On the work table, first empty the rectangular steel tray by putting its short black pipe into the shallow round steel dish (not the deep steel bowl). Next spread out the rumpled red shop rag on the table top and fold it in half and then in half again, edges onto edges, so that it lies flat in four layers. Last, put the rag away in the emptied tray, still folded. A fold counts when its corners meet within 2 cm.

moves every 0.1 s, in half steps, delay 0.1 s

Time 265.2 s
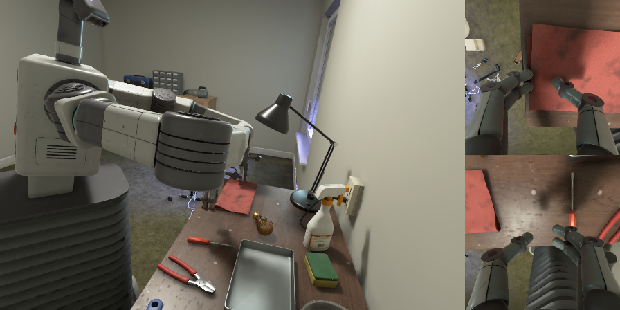C520 R490609427501600500479500402030t500476646i512523647m488523646e484530335 L519629516505600499479500402030t500524645i512477646m488477646e424548519

hold
hold
hold
Lt500496500i500504500m500504500
hold
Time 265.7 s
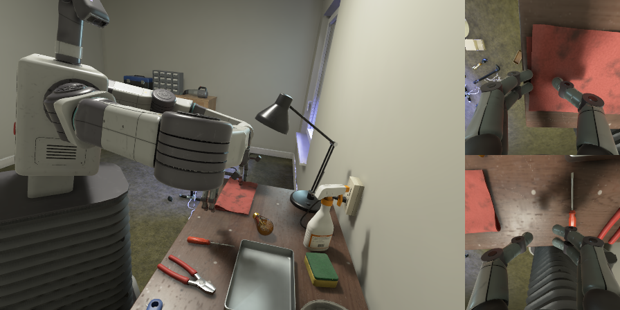C520 R490609426501600500479500402030t500476646i512523647m488523646e485530335 L519629516505600499479500402029t500524645i512477646m488477646e424548519

Lt500495500i500504500
Lt500495500i500504500m500504500
Lt500495500i500504500m500504500
Lt500495500i500504500
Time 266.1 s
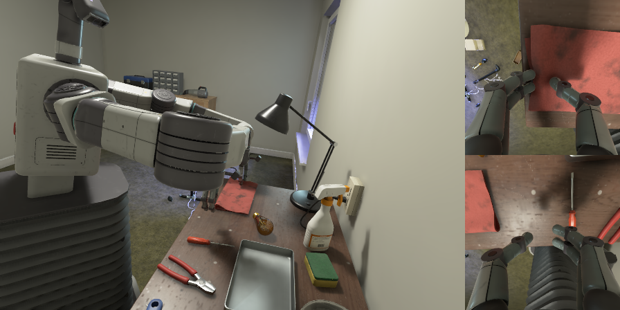C520 R490609426501600500479500402030t500476646i512523647m488523646e485530335 L519629516505600499479500402021t500519645i512481646m488481646e424548519

Lt500495500i500505500m500504500
Lt500495500i500505500m500504500
Lt500495500i500505500
Lt500499500i500505500m500504500
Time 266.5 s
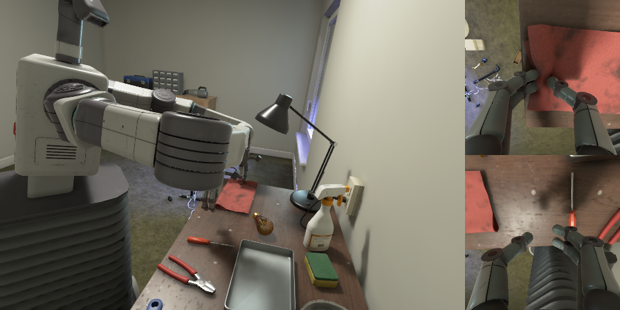C520 R490609426501600500479500402030t500476646i512523647m488523646e485530335 L519629516505600499479500402013t500516646i512486647m488485646e424548519

Li500505500m500504501
Li500506499m500504500
Li500506500m500505500
Li500506500m500506500
